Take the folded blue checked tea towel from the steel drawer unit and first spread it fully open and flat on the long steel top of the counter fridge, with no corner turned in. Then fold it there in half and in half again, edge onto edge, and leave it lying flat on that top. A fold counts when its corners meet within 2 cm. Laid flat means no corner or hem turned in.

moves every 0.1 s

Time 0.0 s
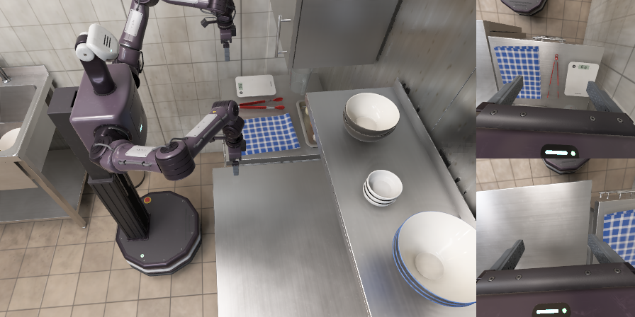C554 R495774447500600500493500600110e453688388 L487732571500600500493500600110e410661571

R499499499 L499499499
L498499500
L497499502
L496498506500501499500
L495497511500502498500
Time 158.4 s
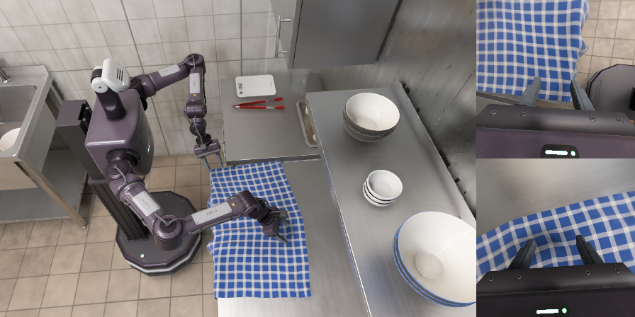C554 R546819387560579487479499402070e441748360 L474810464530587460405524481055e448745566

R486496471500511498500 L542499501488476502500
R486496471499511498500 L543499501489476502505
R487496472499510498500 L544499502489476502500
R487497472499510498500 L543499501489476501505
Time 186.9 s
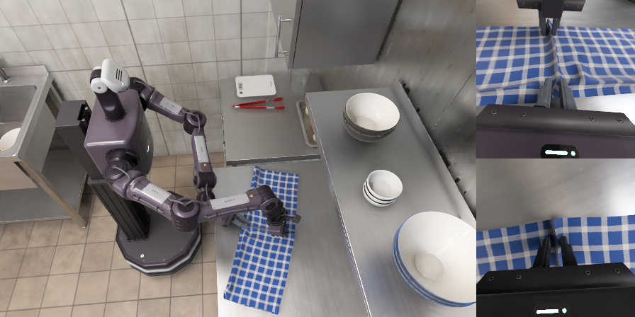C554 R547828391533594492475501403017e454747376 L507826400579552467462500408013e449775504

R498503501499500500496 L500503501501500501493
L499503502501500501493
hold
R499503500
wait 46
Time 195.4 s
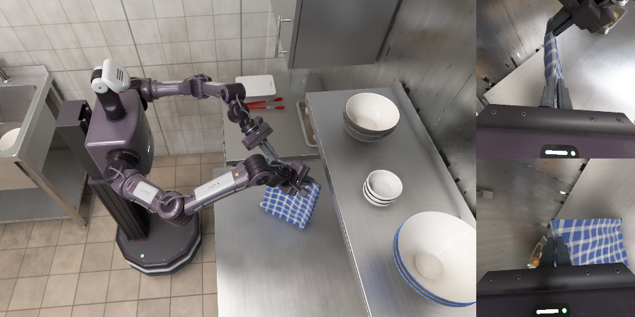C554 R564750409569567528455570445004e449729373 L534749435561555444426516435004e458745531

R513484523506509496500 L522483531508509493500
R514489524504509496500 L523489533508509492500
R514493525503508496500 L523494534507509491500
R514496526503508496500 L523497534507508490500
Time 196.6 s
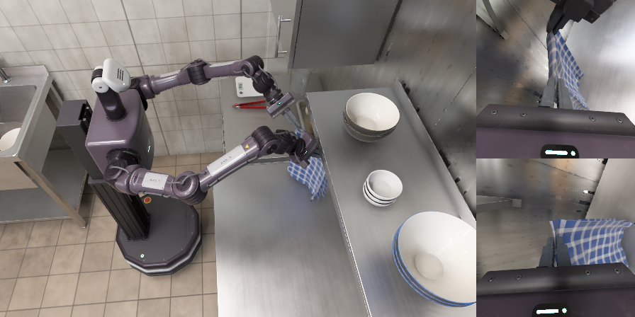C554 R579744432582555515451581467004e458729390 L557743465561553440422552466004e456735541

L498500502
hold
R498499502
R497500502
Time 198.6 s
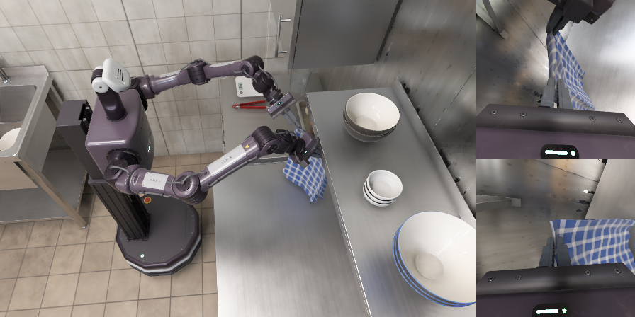C554 R579744432582555515451581467004e458729390 L557743465561553441422552466004e456735541

hold
hold
hold
hold
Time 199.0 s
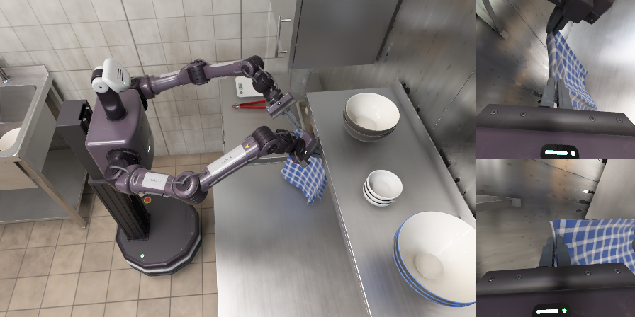C554 R579744432582555515451581467004e458729390 L557743465561553441422552466004e456735541

hold
hold
hold
hold
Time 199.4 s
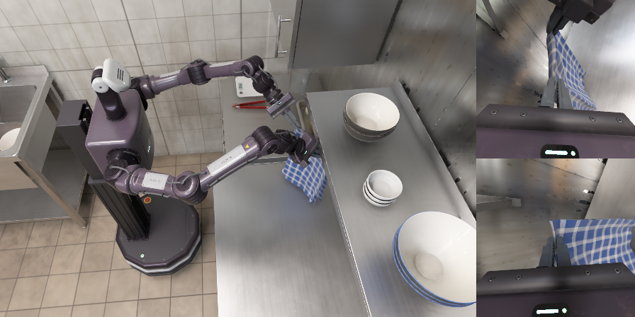C554 R579744432582555515451581467004e458729390 L557743465561553441422552466004e456735541

hold
hold
hold
hold
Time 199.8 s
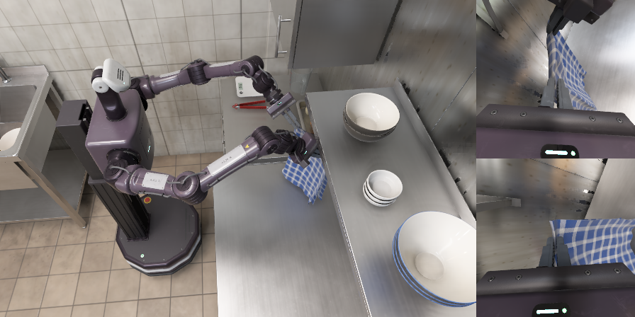C554 R579744432582555515451581467004e458729390 L557743465561553441422552466004e456735541

hold
hold
R496507499500498500500e501501499 L492508497500497500500
R494515496499496500500 L487516493500494499500
R492516494500495500500 L485518491499494499500
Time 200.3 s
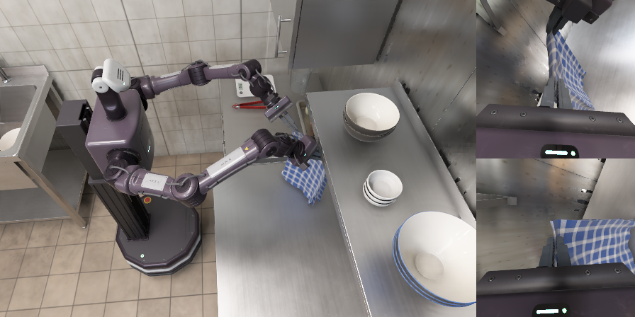C554 R578748432581556517452580464004e457730387 L555747463564552443423552462004e456740544

R490516493500495501500 L483517490498495500500
R485514489500496501500 L480515487499496501500e501518501
R480512485499498501500 L477513484499498501500
R476511481499499501500 L474511481
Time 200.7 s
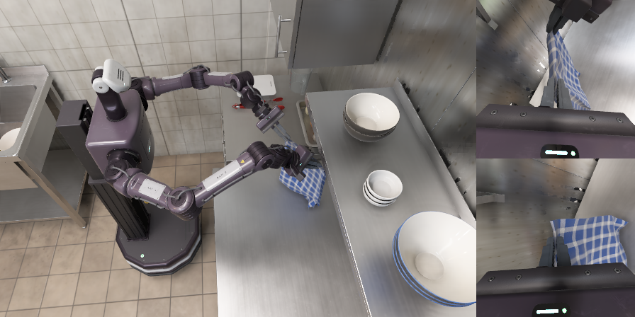C554 R572755426579557521453579461004e453734378 L547754457566552446425551457004e456748547

R473510480499500501500 L473510481500500501500
R473511480499500502500 L473511480
R473512480499500502500 L473512480
R473513480498500502500 L473514480499500501500
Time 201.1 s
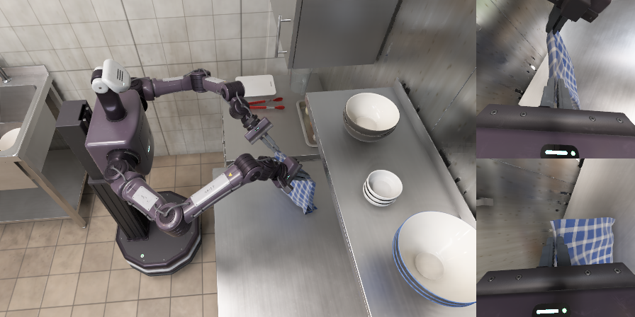C554 R561760417578559520452578460004e445738366 L535759447566552446425550457004e456752546

R473515479498500502500 L472516479
R473516479498500502500 L472516479499500501500
R472517479498500503500 L472516479
R472517479498500503500e479504484 L472517479499500501500
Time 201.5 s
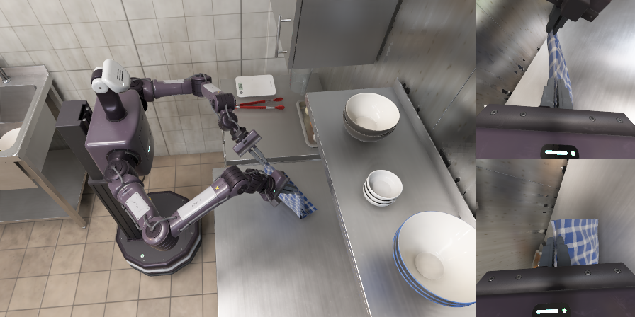C554 R551767408576562519450575458004e435742356 L525766439565553446424548456004e456756543

R473518480498500503500 L473519480499501501500
R474520481497500503500 L475520481499501501500
R476523481497500504500 L475523481499500502500
R477525482497500504500 L476524482498500501500e498518490
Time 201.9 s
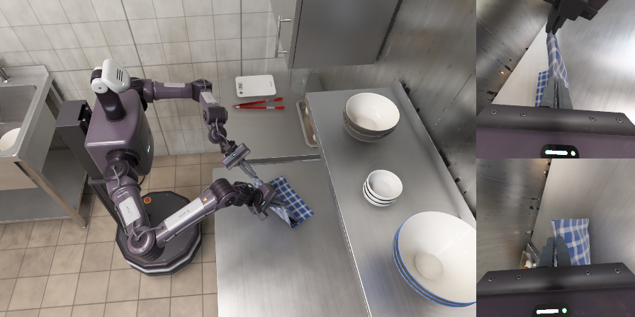C554 R539776399574566516446571455004e424744349 L514775429564553444423546456004e456761539

R477525483497501504500 L477525483498500501500
R477525483496501504500 L477526484499500502500
R477526483496500504500 L478526484499500502500
R478526483497500504500 L477526483498500501500
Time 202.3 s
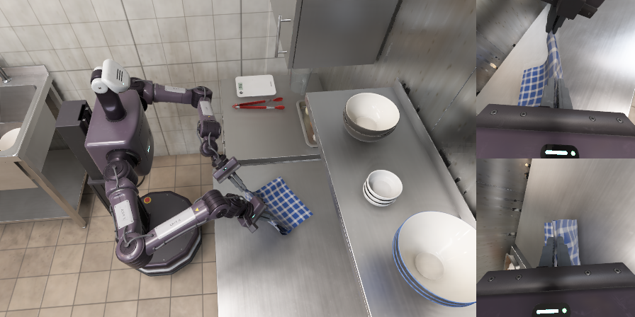C554 R528789390569571512441565451004e415747346 L503788420563554443422543454004e455769535

R478527484497500504500 L477527483498500501500
R478528485496500505500 L479528484498501502500
R480528485496500505500 L480528485498501503500
R481529485496500506500 L481529487498500503500
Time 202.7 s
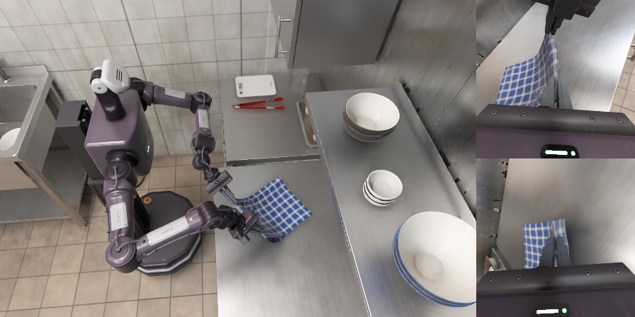C554 R519802382564577508437558448004e408749343 L493801412561554441420539453004e454774532

R481530486495500506500 L481530487497500503500
R481530486494501506500 L481530486497500503500
R481530486494500506500 L481531486497500503500
R481530486495500507500 L481530486497500502500
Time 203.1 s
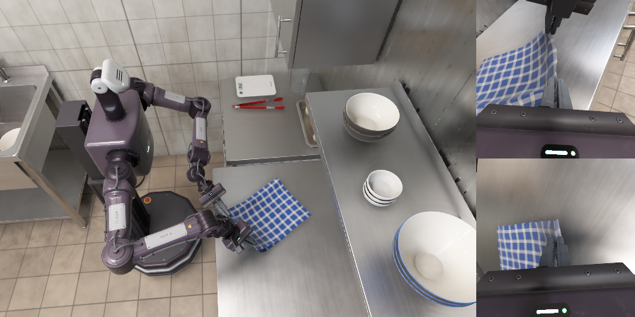C554 R511816375556583502432547444004e404750343 L485815406558554439419533452004e452778528

R482528487495500507500 L483528488498500502500
R489517493 L489517493
hold
R499499501
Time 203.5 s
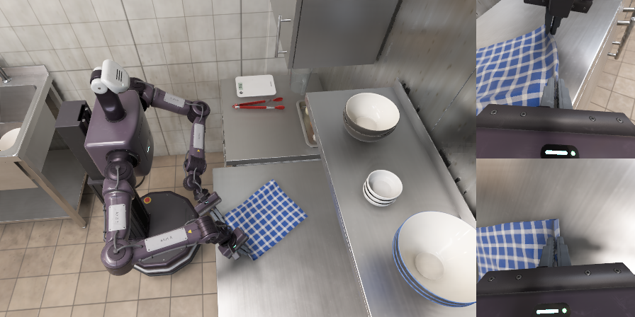C554 R506824371551586498430541442004e404751343 L481823402557554439418531451004e452780525

L499499502
hold
hold
R499498500
R499498499
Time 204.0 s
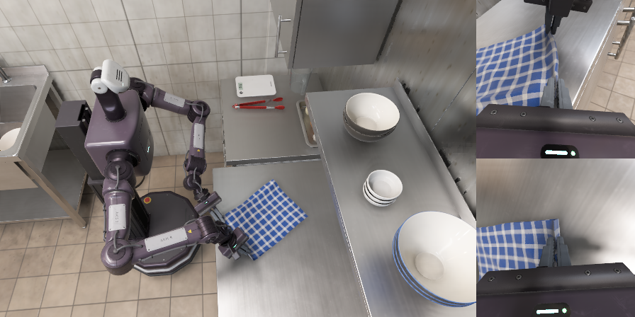C554 R506824371551586498430541442004e404751343 L481823402557554438418531451004e452780525

hold
hold
hold
R483499507 L483499507e497506505
R467499514 L466499513
